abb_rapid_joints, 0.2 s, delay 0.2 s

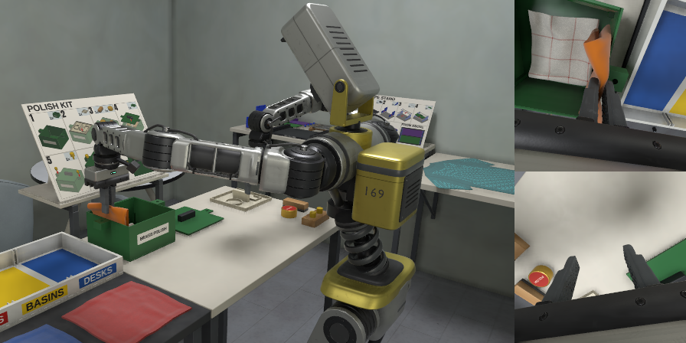R joints 111 34 -109 116 -77 77 -77, 370 -102 148, 0 0 -100, 42 91 0, 60. L joints 96 29 -102 48 -81 84 -161, 606 274 133, 4 -1 -100, 0 100 -1, 7. Torso joints 429. Base. Camera -426 1092 610, 54 -80 -27, -82 -57 4
T_ROB_R: MoveAbsJ [110.8,34.3,-108.6,116.5,-77.3,76.6,-77.0], vmax, fine, tool0;
T_ROB_R: g_MoveTo 59.6;
T_ROB_L: MoveAbsJ [95.5,28.8,-101.6,48.1,-80.8,84.5,-161.2], vmax, fine, tool0;
T_ROB_L: g_MoveTo 7.0;
Set_torso [429.3];
Set_base [0.0,0.0,0.0];

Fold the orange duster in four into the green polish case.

T_ROB_R: MoveAbsJ [110.9,34.3,-108.6,116.5,-77.2,76.7,-77.0], vmax, fine, tool0;
T_ROB_L: MoveAbsJ [95.6,27.3,-104.0,49.3,-79.9,82.6,-158.8], vmax, fine, tool0;
T_ROB_L: g_MoveTo 6.8;
